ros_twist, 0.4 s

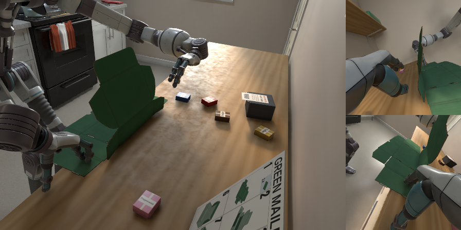R 625 -388 874, 1 -1 -100, 8 100 -1, 119, tips 21 -14 152, 30 129 154, 6 130 155. L 748 156 973, -13 -62 -77, -17 78 -60, 62, tips 21 -45 153, 33 -126 155, 6 -130 155. Base. Camera 1086 -780 1416, -29 80 -52, 92 38 7

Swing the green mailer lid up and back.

right_twist: {linear: {x: -0.027, y: 0.107, z: 0.065}, angular: {x: 0.04, y: -0.10, z: 0.00}}
right_gripper: {position: 0.119}
right_thumb: {thumb_x: 0.000, thumb_y: 0.000, thumb_z: 0.000}
right_index: {index_x: 0.000, index_y: 0.000, index_z: 0.000}
right_middle: {middle_x: 0.004, middle_y: -0.005, middle_z: -0.001}
left_twist: {linear: {x: -0.003, y: 0.048, z: -0.081}, angular: {x: 0.40, y: -0.21, z: -0.14}}
left_gripper: {position: 0.063}
left_thumb: {thumb_x: 0.000, thumb_y: 0.000, thumb_z: 0.000}
left_index: {index_x: 0.000, index_y: 0.000, index_z: 0.000}
left_middle: {middle_x: 0.000, middle_y: 0.000, middle_z: 0.000}
cmd_vel: {linear: {x: 0.000, y: 0.000}, angular: {z: 0.000}}
